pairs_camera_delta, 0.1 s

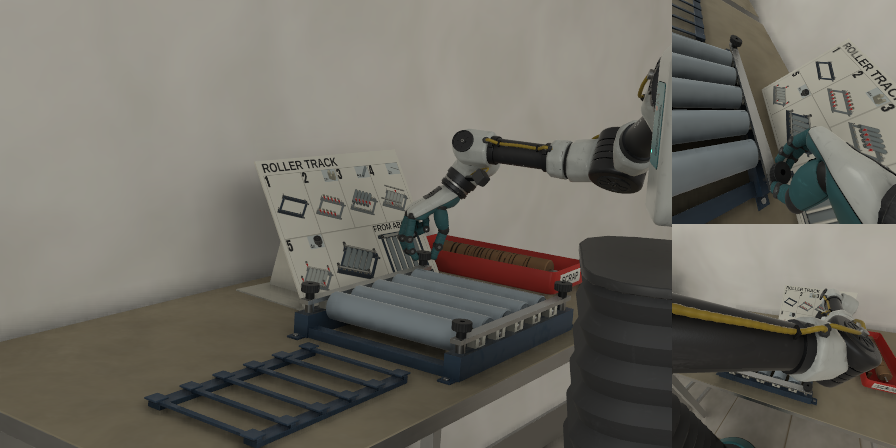R 175 58 2030, -4 98 20, -100 -2 -9, 22, tips 14 27 124, 24 65 125, 5 64 125, -10 42 56, -22 42 51. Base. Camera 532, 5 -98 -19

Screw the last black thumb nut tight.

position x=+0 y=+0 z=+0 rotation rx=-0.9 ry=+16.1 rz=+3.2 grip=-15 thumb thumb_x=+6 thumb_y=+39 thumb_z=-18 index index_x=-4 index_y=-21 index_z=-8 middle middle_x=+0 middle_y=-19 middle_z=-9 ring ring_x=+0 ring_y=+0 ring_z=+0 little little_x=+1 little_y=-1 little_z=+0 | base forward=+0 left=+0 turn_left=+0.0
